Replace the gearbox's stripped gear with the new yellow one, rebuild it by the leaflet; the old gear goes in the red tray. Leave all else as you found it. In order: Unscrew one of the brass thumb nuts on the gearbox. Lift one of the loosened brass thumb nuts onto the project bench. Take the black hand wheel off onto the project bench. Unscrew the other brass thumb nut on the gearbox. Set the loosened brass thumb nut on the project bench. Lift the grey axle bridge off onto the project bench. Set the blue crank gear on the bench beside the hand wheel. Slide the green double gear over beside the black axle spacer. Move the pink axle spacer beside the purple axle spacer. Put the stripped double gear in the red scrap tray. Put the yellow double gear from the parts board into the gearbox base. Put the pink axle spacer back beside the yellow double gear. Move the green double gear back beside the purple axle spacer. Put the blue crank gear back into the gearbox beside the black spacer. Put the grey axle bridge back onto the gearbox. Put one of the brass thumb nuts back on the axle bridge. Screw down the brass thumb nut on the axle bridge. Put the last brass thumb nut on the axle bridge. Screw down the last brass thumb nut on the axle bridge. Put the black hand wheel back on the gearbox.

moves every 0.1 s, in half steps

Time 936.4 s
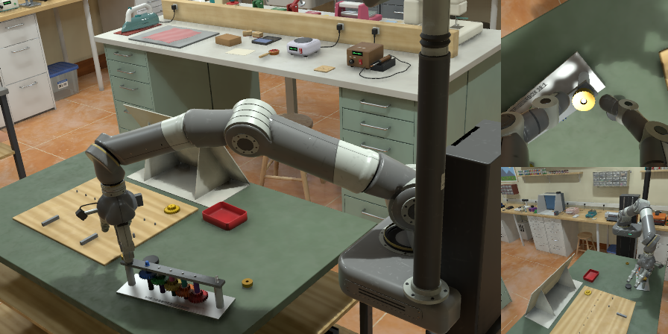C526 R400737620500600500474500597035t500470676i530625657m500529678r470625657e489644584

R502500501500604500500
R501500498500602500500
R502498501500602500500
R502500501502602501500
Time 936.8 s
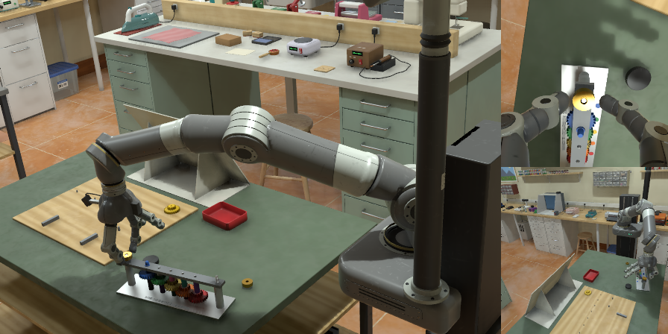C526 R401737620500600500552500586035t500470676i530625657m500529678r470625657e488646579

R503502499500602500500
R501500498500602500500
R500500500500604500500
R500500500500604500500e490522473
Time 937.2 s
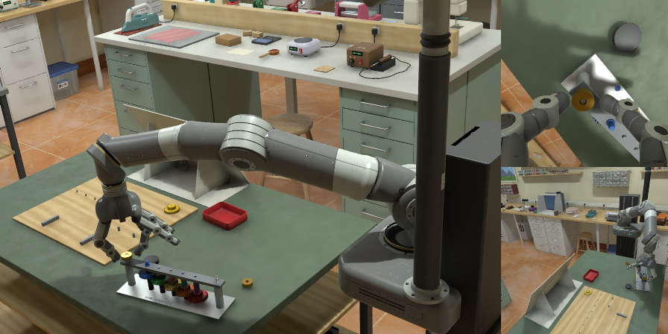C526 R401737620500600500598500522035t500470676i530625657m500529678r470625657e487648574

R499498497500602500500
R499500497500602500500
R500500500500602500500
R500502500500598500500
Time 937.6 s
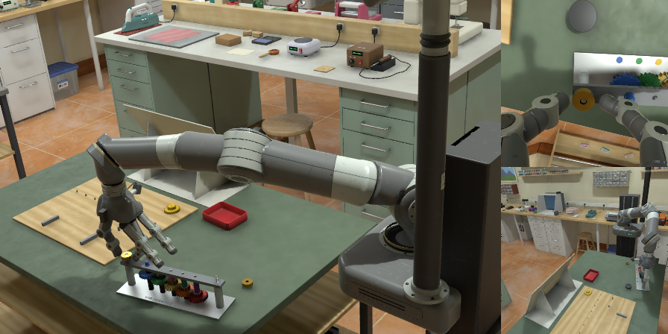C526 R401737619500600500584500446035t500470676i530625657m500529678r470625657e485653569

R500500500500562500500
R500500500500522500500
hold
hold
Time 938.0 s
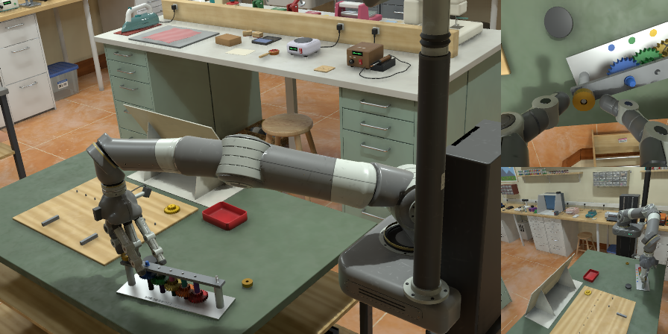C526 R401737619500600500565500424035t500470676i530625657m500529678r470625657e484655568

hold
hold
R502500501
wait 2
R500500500t500503500m500497500
Rt500504500m500495500
Rt500504500
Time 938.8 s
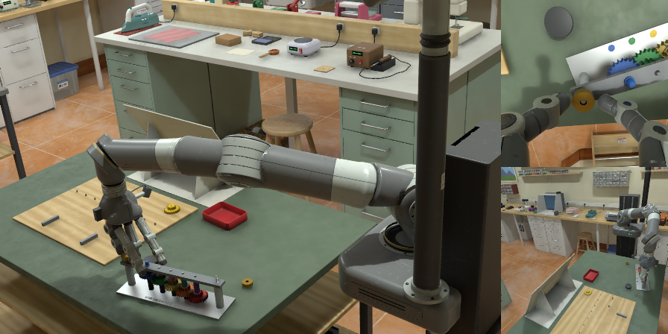C526 R401737619500600500565500424031t500472675i530625657m500526678r470625657e484655568

Rt500504500m500495500
Rt500504500m500495500
Rt500499500m500495500
Rt500499500m500499500
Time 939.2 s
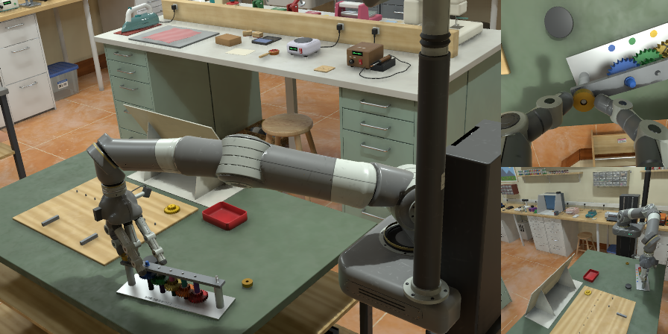C526 R401737619500600500565500424024t500474676i530625657m500522678r470625657e484655568

R500500500500492500500t500505498i500497502m500492497r500498502
R502500501500456500500t500512497i500493506m500485494r500493506
R501500503500416500500t500514496i500493506m500481493r500493506
R501500503500400500500t500514495i500492506m500480492r500492506
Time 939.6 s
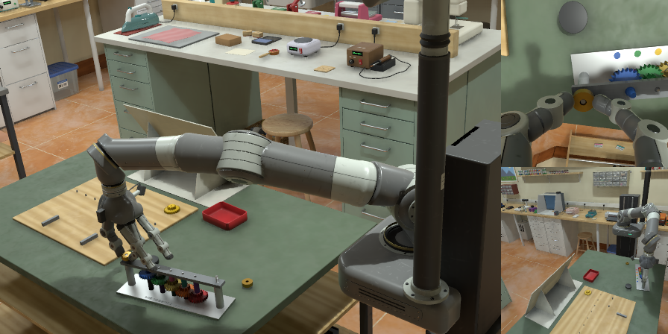C526 R401737619500600500587500450021t500476675i530619661m500520677r470619661e485653570

R501500503500396500500i500492506r500492506
R501498503500396500500t500514495i500492505m500480492r500492506
R501498503500398500500i500492505r500492505
R501500503500398500500i500492505r500492505
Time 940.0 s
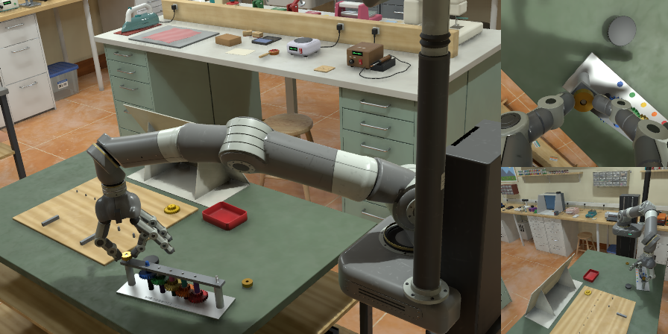C526 R401737620500600500596500528020t500476675i530610668m500519677r470610668e487648575

R501498503500396500500i500492505r500492505
R499498502500396500500i500492504r500492505
R500500500500398500500i500492504r500493504e505492517
R499498502500398500500i500493504r500496502
